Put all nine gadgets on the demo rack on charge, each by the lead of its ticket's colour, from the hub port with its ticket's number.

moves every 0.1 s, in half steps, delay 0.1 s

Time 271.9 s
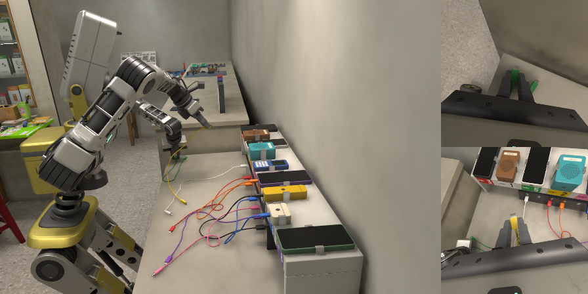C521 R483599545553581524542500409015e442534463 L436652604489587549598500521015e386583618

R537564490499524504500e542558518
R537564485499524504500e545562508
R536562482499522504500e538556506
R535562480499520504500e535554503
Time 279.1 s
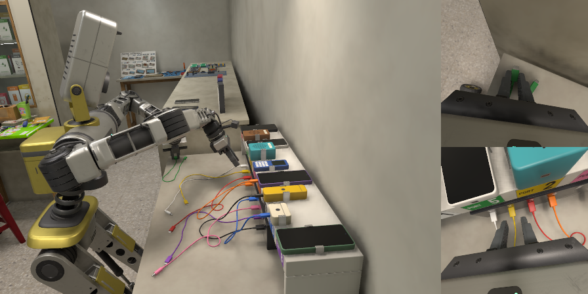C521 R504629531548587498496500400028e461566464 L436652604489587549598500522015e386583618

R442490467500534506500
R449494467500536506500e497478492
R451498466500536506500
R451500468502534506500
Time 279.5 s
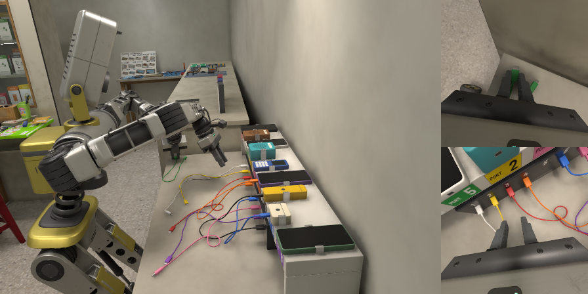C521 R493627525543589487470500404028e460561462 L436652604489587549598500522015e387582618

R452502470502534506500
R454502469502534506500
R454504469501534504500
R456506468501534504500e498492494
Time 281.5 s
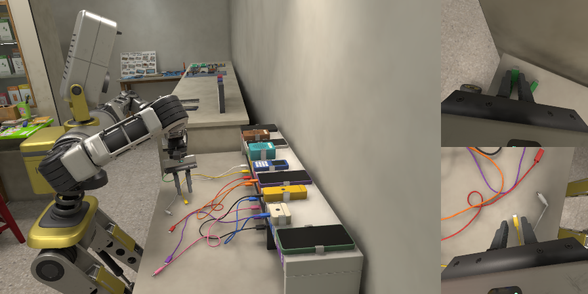C521 R459643501512594468406500465028e461557456 L436652604489587549598500521015e386583618

R501512502e497500509
R499520503500502500500e492498515
R499526503e492498520
R499532503e492500522
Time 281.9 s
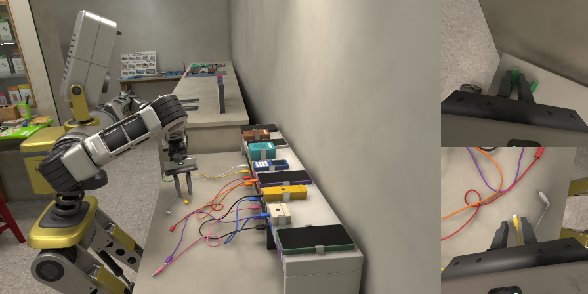C521 R459647502512594468406500465028e460557459 L436652604489587548598500521015e386583618

R499530503e492502522
R499524503500502500500
R500514500e495500510
R500508500
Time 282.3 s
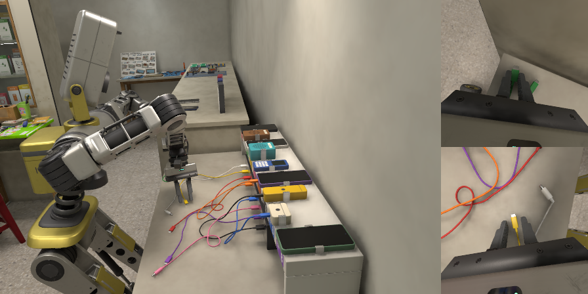C521 R459652502511594468406500466028e459557462 L436652604489587549598500521015e386582618

R500502500
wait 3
R500500500500500500472
hold
hold
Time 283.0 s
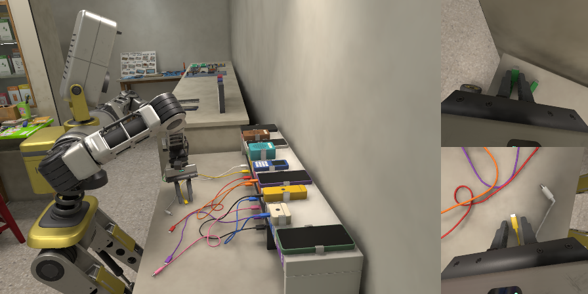C521 R459652502511594468406500466011e459557462 L436652604489587549598500522015e386582618

hold
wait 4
R502492499500498500500
R502482499500496500500
R504464499500494500500
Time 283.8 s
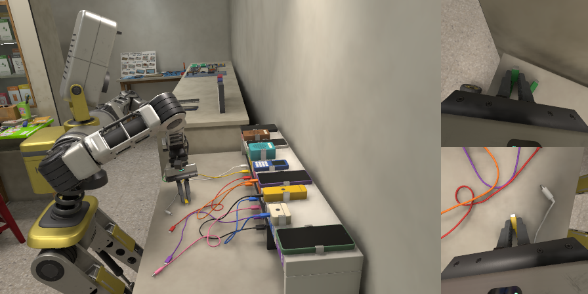C521 R459650502512594468407500464011e459556462 L436652604489587549598500522015e386582618

R506448500500490500500
R511434503500484500500
R516430503500478500500
R525434504500472500500
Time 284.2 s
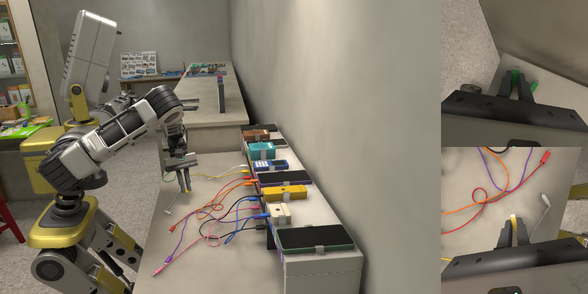C521 R462636502516594470412500452011e457549457 L436652604489587549598500522015e386582618

R532440506500470500500e491472478
R535448509498468501500
R536454513498468501500
R537460515500468500500
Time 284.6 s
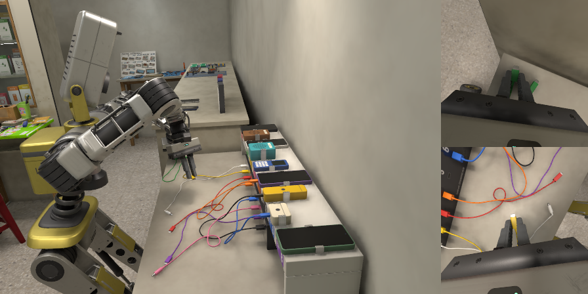C521 R468626504522594474424499435011e456545453 L436652604489587548598500521015e386583618

R537464515500468500500
R539468515500466500500
R541472516500466500500
R541480516502468499500
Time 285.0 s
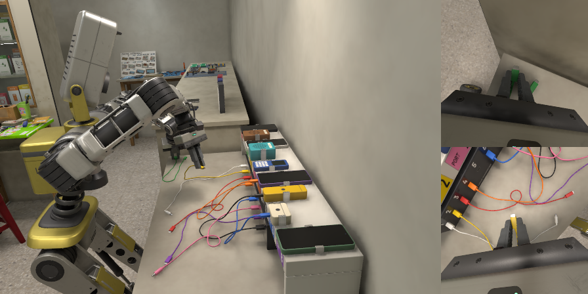C521 R478618508528594481445499417011e457544450 L436652604489587549598500521015e386583618

R541484516502468499500
R542488518500468500500e505504496
R543490521500468500500
R542492524500466500500
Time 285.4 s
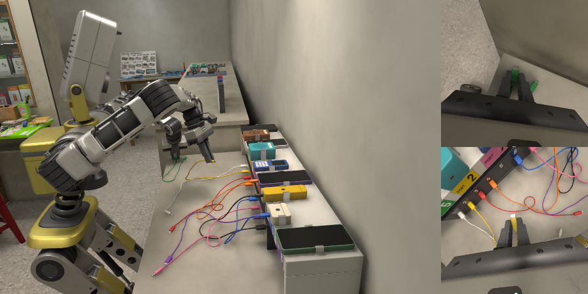C521 R486616511531594487463500407011e458546449 L436652604489587549598500522015e387582618

R542494524500466500500
R544494523500468500500
R546494523502468499500
R554496522503468501500
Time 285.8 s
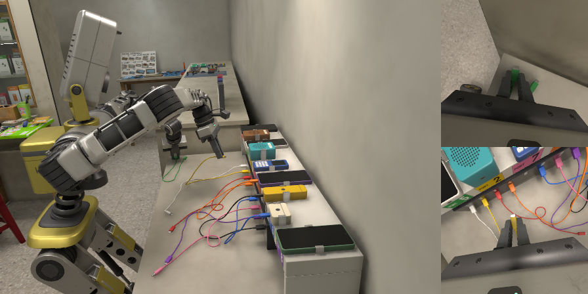C521 R496615516533594497489500401011e460550449 L436652604489587549598500521015e386582618

R562498521501470502500
R562500515500478500500e506524517
R556498509499486498500
R542498505499492498500
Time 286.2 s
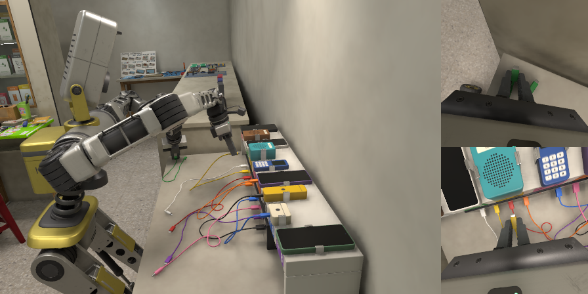C521 R509614519532595501504500400011e462556452 L436652604489587549598500521015e386583618

R528498503
hold
hold
hold
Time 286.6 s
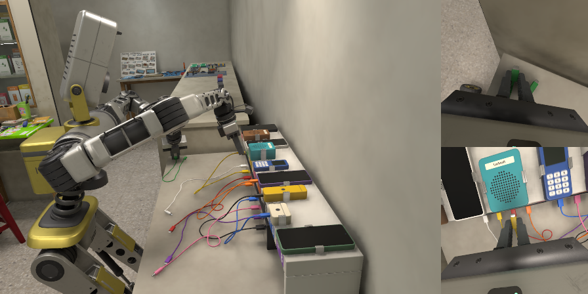C521 R511614519533594501505500400011e462557454 L436652604489587549598500522015e386583618

hold
R504502501
R506502500
R509502501501500502500
R509500501
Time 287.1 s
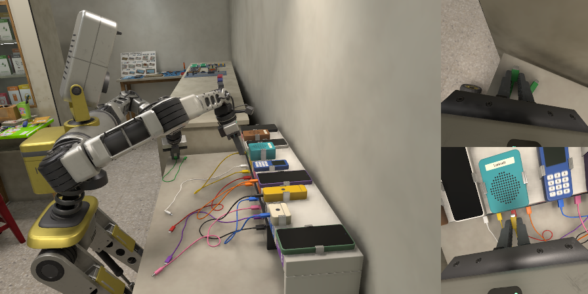C521 R513614519532595501504500400011e462558454 L436652604489587549598500522015e386583618

hold
R502500499
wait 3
R502498499499500498500
hold
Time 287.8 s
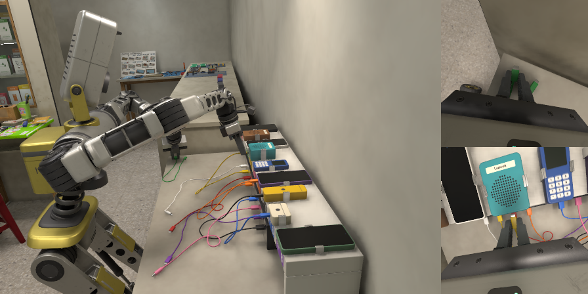C521 R513614519533595501505500400011e462558455 L436652604489587549598500521015e386583618

R503498501
R504500501
hold
R504500501
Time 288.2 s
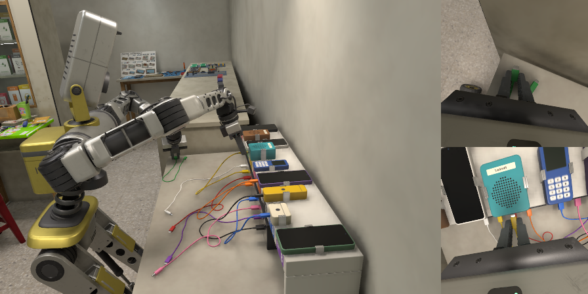C521 R514614519533594501505500400011e462559455 L436652604489587549598500521015e386583618

hold
R504500501
R506500500
R508500499
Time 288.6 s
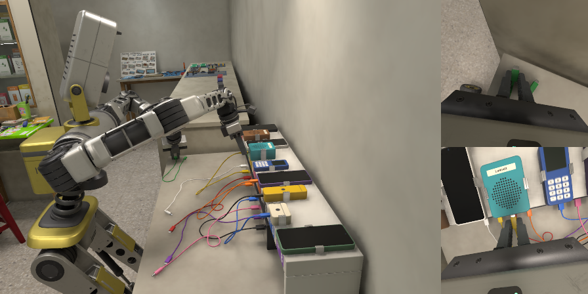C521 R514614519532595501505500400011e462559456 L436652604489587549598500521015e386583618

R508500499
R510500499
R510500499
R510500499
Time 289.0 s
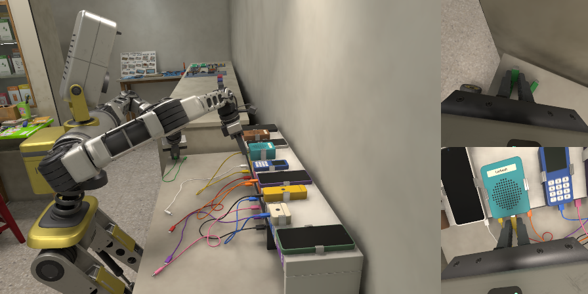C521 R515614520532595501505500400011e462559456 L436652604489587549598500522015e386583618

R513500500
R515500499
R515500499
R515500499
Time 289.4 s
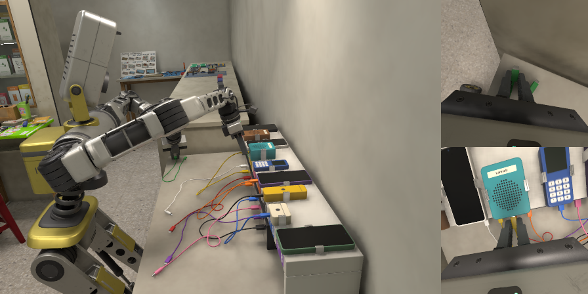C521 R515614520532595501505500400011e462560457 L436652604489587549598500521015e386583618

hold
R515500499
hold
R516498497
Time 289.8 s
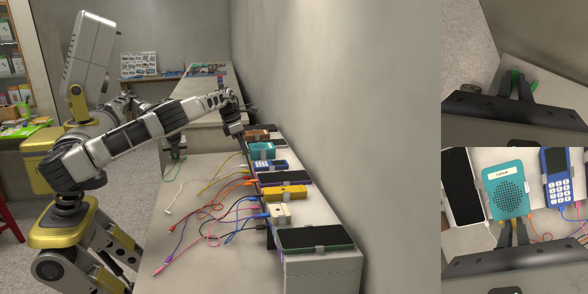C521 R516614520531595501505499400011e462560457 L436651604489587549598500521015e386583618

hold
R514500497
R510500499
R508500497
R504500499
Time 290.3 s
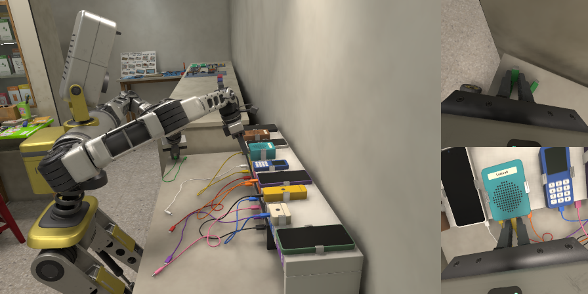C521 R516614520532595501505500400011e462560456 L436652604489587549598500521015e386583618

R501500497
hold
hold
R502500499500500500514
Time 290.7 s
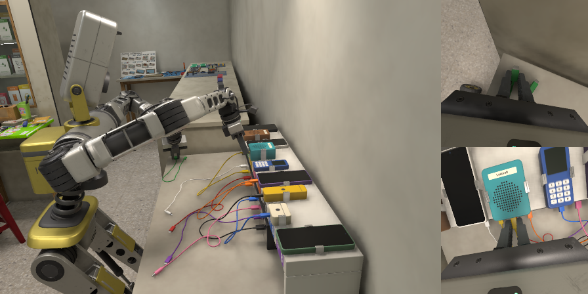C521 R516614520533594502505500400011e462559456 L436652604489587548598500522015e386583618

hold
hold
R498500501
hold
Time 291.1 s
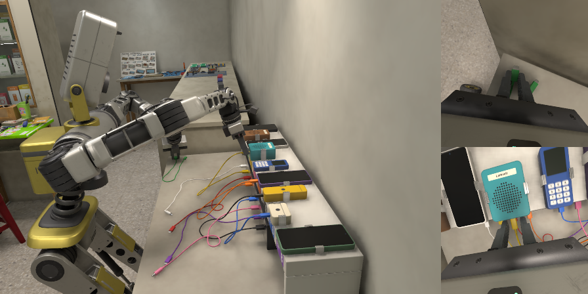C521 R516614519533594502505500400025e462560456 L436652604489587549598500521015e386583618

hold
hold
R496490499 L502496499
R491478499 L505490496500502500500
R478464499e491470492 L510478492500506500500
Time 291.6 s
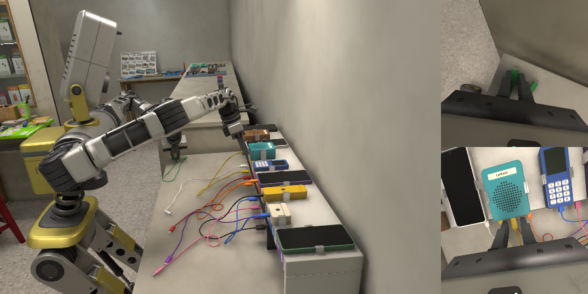C521 R515613519533594502505500400025e462558455 L436651604489587548598500521015e387582618

R465456495501498502500 L515470487500508500500
R453460478501486502500 L518464484500510500500
R447476461499474503500 L518460479502512499500
R454488450499466503500 L520460477502514499500
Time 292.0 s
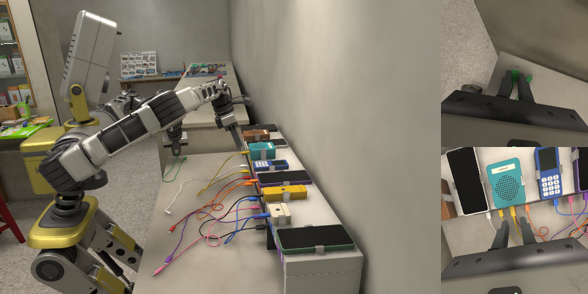C521 R507605517532595504512500401025e461550446 L440645601492587549599500515015e389581618

R463494451499462503500 L520460477500514500500
R469496451501462502500e501490422 L521464474500514500500
R473496450499462503500 L521468470500516500500
R475496449499462503500 L523472467500516500500
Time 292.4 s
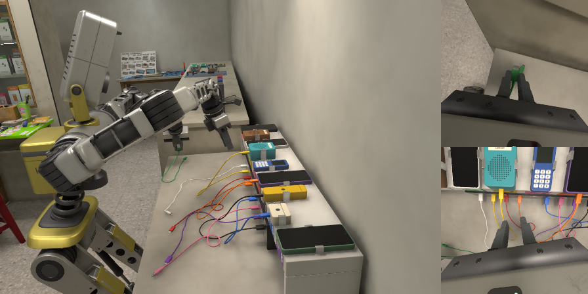C521 R499603506529595512538500407025e461548429 L444636596498586550600500504015e394577618

R475498451499464503500 L522476465500518500500
R476498453498464501500 L521476463500518500500
R476498453498462501500 L521476461500518500500
R478498453499462503500 L520478460500518500500
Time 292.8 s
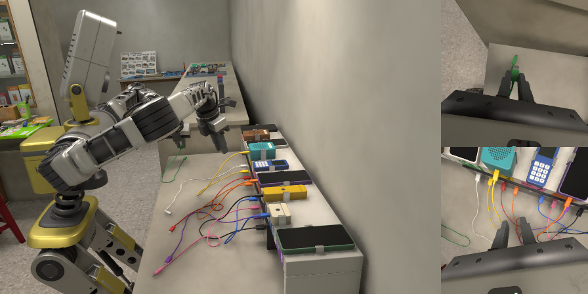C521 R493603495524595519565500424025e460551415 L449630587505586550599500490015e402572616

R477500451499464503500 L518480458498518501500
R474500454499464503500e484512444 L517480456498516501500
R473500456498464501500 L517482456500516500500
R473502456498464501500 L519482456500518500500
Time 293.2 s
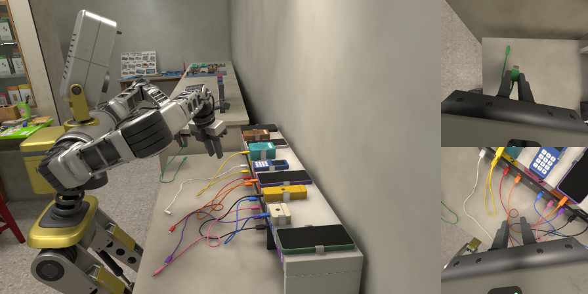C521 R488602486517596524581500441025e457554403 L452626579511587549598500479015e410567612

R475506456498462501500 L517484456500518500500
R474508454501462502500 L517486456500518500500
R473510452499464503500 L519488456500518500500
R473510452498464501500 L518488454500516500500e537474473
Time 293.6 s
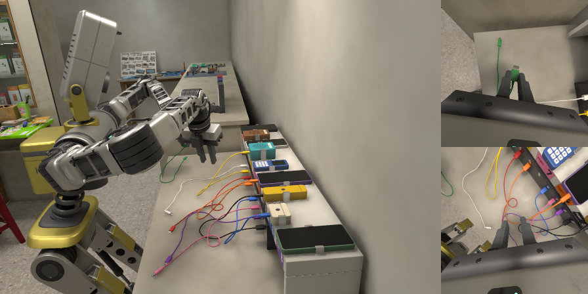C521 R482604475509596527595500468025e453559392 L456623568518586547593500464015e418563608

R472512453498462501500 L518490454500516500500
R473512450498462501500e473518458 L518490454500518500500
R473512452498464501500 L518492452498518501500
R473512452498464501500 L518492454497518499500
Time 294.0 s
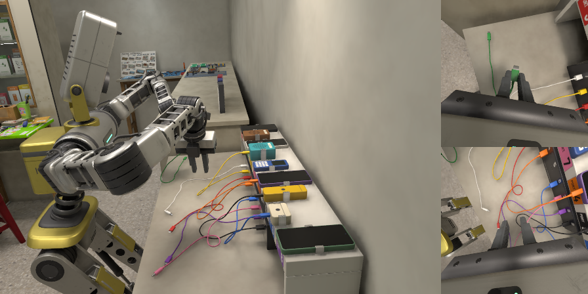C521 R476606466502596528600500492025e447563384 L459621559523586545589500454015e426559601

R474516454498462501500 L518492454500518500500
R477516455500462500500 L520496453500518500500
R477516455500464500500 L520498451500520500500
R477516457498464501500 L520500453500520500500
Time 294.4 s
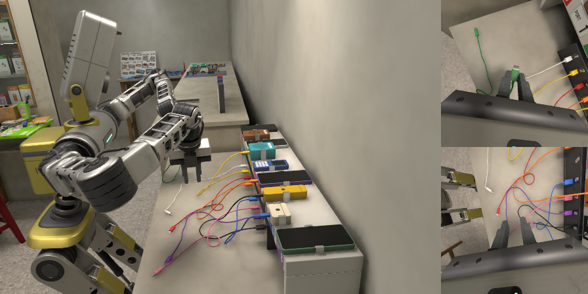C521 R471609456495596527598500520025e441568377 L463620549529587541582500443015e433556595

R478516459497462499500 L522500453500518500500e528488465
R480516460497462499500 L520500451500518500500
R480516460500464500500 L517500450499518498500
R479516463500464500500e477506482 L518500452499518498500
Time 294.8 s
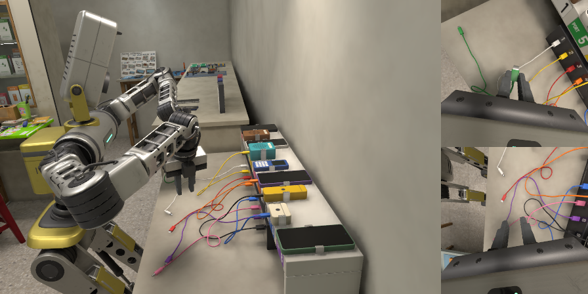C521 R466613447488597523589500546025e436572372 L467620539534586537573500432015e439555587

R480516465498462501500 L518500452498518501500
R483516468498462501500 L517500450498518501500
R484516470500464500500 L515502451500518500500
R484514472500464500500 L516504453500518500500
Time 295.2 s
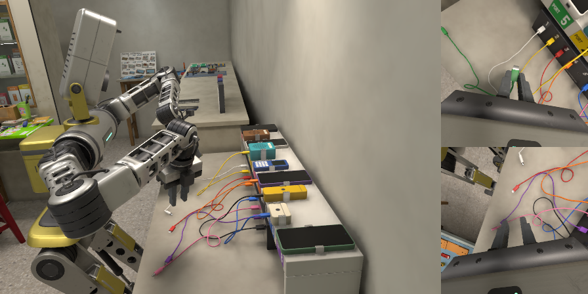C521 R462616439482597519571500570025e432574369 L471620527539587531562500422015e444554580

R482516472500462500500 L516504453500518500500
R485516473500462500500 L518504454500518500500
R485516473500464500500 L518504454500520500500
R485516473500464500500 L518504454500520500500
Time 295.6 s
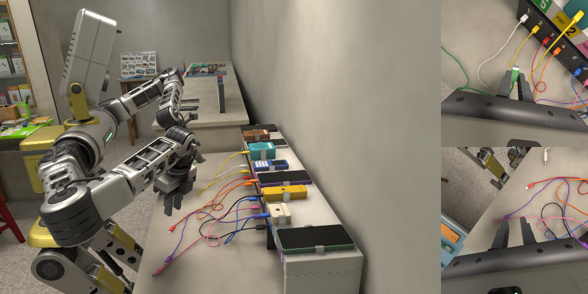C521 R458619434478596514552500586025e430576368 L474621518542587527553500415015e448555573

R484516472500464500500 L520502453499520498500
R486516471500462500500 L523502454499518498500
R487516473500462500500 L521504457500518500500
R488518477498464501500 L523506461500520500500
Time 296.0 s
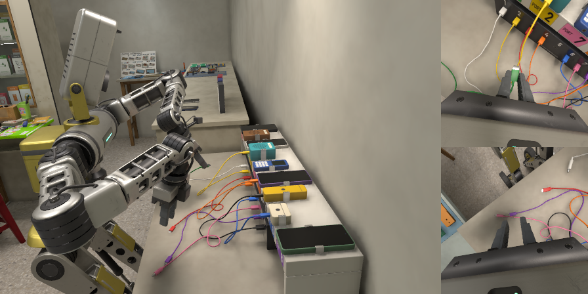C521 R455623428475597507523499597025e427578366 L479621507546586520538501408015e451556566

R486518477498464501500 L526506464498520501500
R486518477500462500500 L530510469498518501500
R486518477502464499500 L533514472500518500500
R487518479500464500500 L534522476500518500500
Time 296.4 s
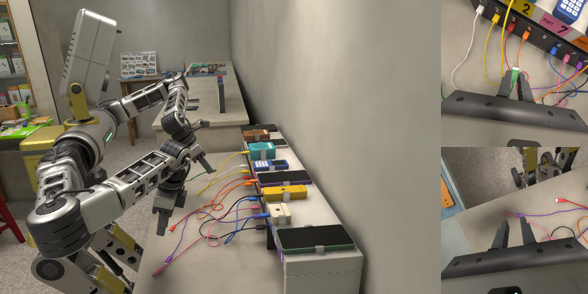C521 R452627423474597500496499600025e424579365 L485624500548587513525500403015e453559563

R489518480499462498500 L535526480499516498500
R492520482499462498500 L537530484499514498500
R492520484500464500500 L535530486500514500500
R494520487500464500500 L537530490500512500500
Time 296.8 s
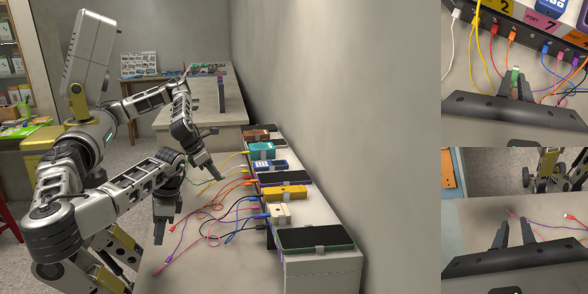C521 R450631419476597492469500595025e422580364 L493630496549587507514500401015e455564561

R494522489500464500500 L537530492500510500500
R497522491500464500500 L540530493498508501500
R497522492500462500500 L543526496498508501500
R499524496500462500500 L544524498500506500500
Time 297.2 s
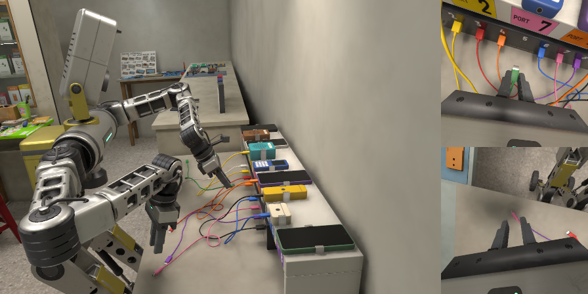C521 R449636417478597486444500583025e422582364 L502636495549587504508500400015e456569560

R499526498500464500500 L544520498500504500500
R501526497500468500500 L542516499499504498500
R502524499500472500500e507498502 L536514501
R500518500500480500500 L525510500
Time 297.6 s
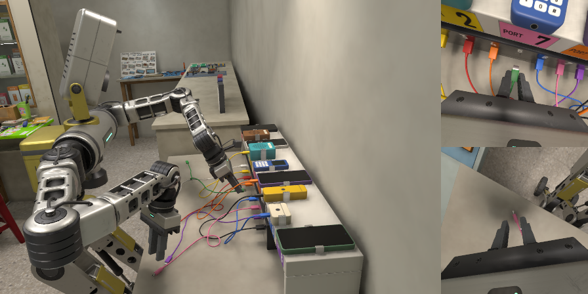C521 R449642417482597481426499567025e423582364 L510640495550587502505500400015e457573558

R502510499500488500500 L515504499500500500500
R500506500500494500500 L506502500
L503500501
hold
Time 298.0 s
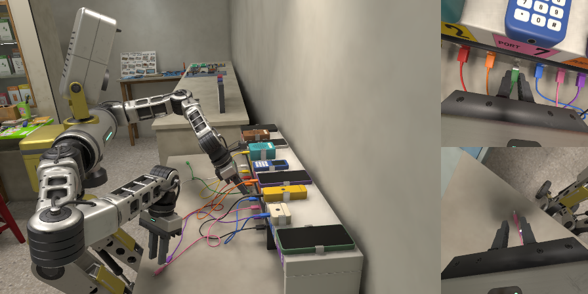C521 R449643417483597480422500562025e424582365 L512640495550587502505500400015e458573557

hold
hold
hold
hold
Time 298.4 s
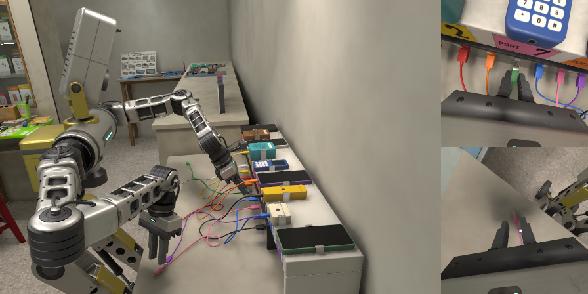C521 R449643417483597480422500563025e424582365 L512640495550587502505500400015e458573557

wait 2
L503500501501500502500
L505498503
L504498501501502502500
L504498501
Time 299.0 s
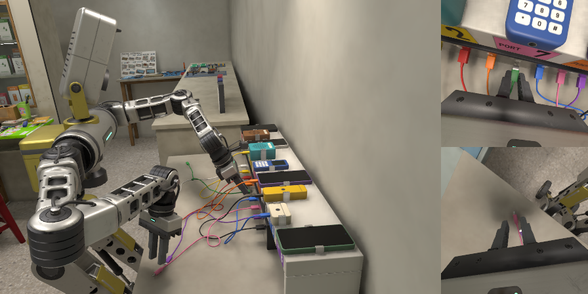C521 R449643416483597480422500563025e424582365 L513640495549587503505500400015e458573557

L504500501
L503500501
L503500501
L504500501
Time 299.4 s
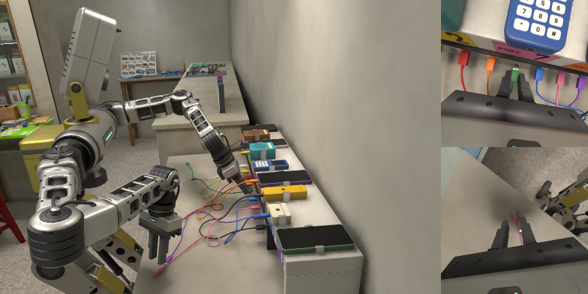C521 R449643416483597480422500563025e424582364 L514640495549587502504500400015e458573557

L506500500
hold
L504500499
L506500500
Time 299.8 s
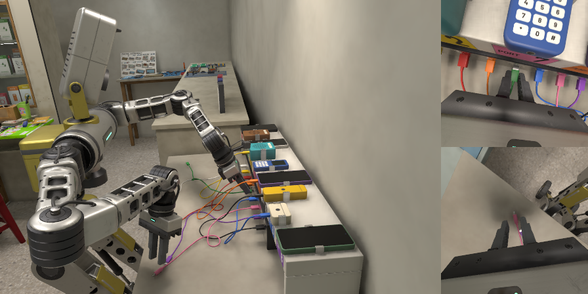C521 R449643416484597480422500563025e424582365 L514640495549587502504500400015e458574557

hold
L506500500
L507500502
L507500502
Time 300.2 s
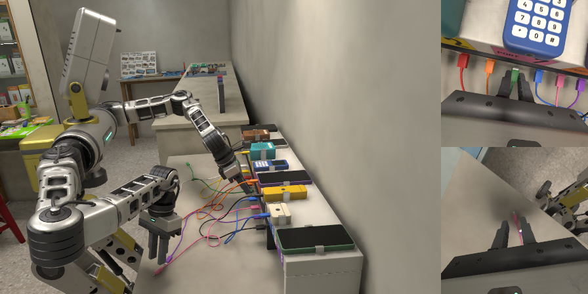C521 R449643417484597480422500563025e424582365 L515640495548588502504500400015e458574556

L509500501
L511500501
L511500503
L511500503
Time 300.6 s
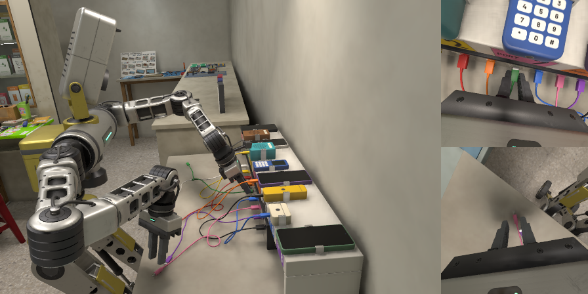C521 R449643417484597480422500563025e424582365 L515640495548588502504501400015e458574556

L513500502
L514500504
L516500503
L518500503
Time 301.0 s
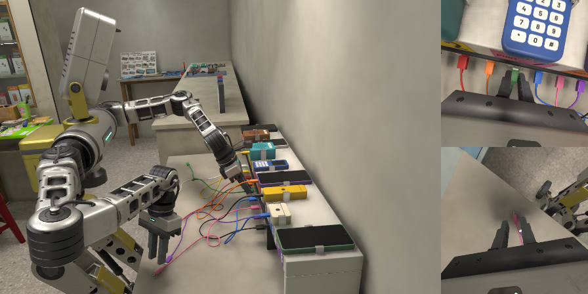C521 R449643417484597480422500563025e424582365 L516640495547588502504500400015e458574556

L518500503
L513498502
L513498502
hold
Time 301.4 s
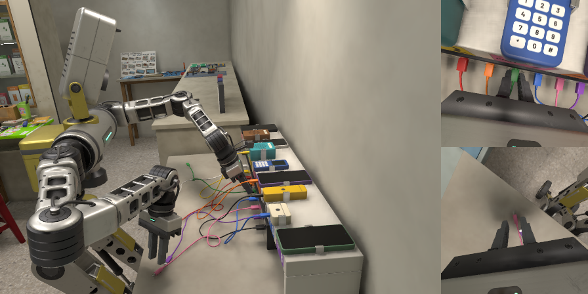C521 R449643417484597480422500563025e424582365 L516640495547588502504500400015e458574556

hold
hold
L509500503
L507500502
L503498501
